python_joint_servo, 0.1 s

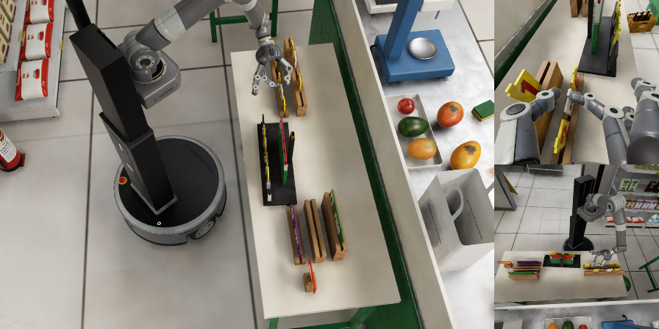R joints 24 53 19 106 129 -84 102, 496 -282 113, -27 -73 -63, -89 44 -13, 16, tips 0 -41 176, 30 103 172, 0 -2 169, -30 103 172. Torso joints 855. Base. Camera -464 -1206 1798, 31 37 -87, 75 -66 -1
arm.servo_j([0.426, 0.931, 0.330, 1.843, 2.258, -1.460, 1.776])
arm.gripper.move(0.016)
arm.move_thumb(0.000, -0.041, 0.176)
arm.move_index(0.030, 0.103, 0.172)
arm.move_middle(0.000, -0.002, 0.169)
arm.move_ring(-0.030, 0.103, 0.172)
torso.move(0.855)
base.move(0.000, 0.000, 0.000)

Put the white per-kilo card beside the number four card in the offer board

arm.servo_j([0.432, 0.964, 0.334, 1.840, 2.226, -1.450, 1.808])
arm.gripper.move(0.015)
arm.move_middle(0.000, -0.001, 0.169)
torso.move(0.854)
